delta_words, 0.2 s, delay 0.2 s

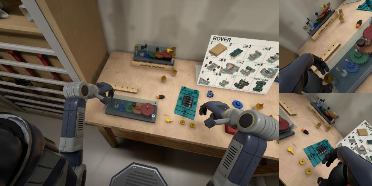R 290 541 241, 0 100 0, -5 0 100, 36, tips 15 21 124, 24 72 126, 6 72 125, -10 40 66, -21 39 59. L -168 596 378, -1 100 0, -42 0 -91, 29, tips 15 -25 124, 23 -69 125, 6 -69 125, -10 -40 66, -21 -39 60. Base. Head 12 55. Camera 685, 0 82 57, 100 0 0

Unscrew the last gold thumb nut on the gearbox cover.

R left 1 tipaway 0t500499500i500500500r500500500l500500500 L up 1 near 1 tipnear 1 cw 43 open 1t500500500i500500500m500500500r500500500l500500499 B500500500 E500500
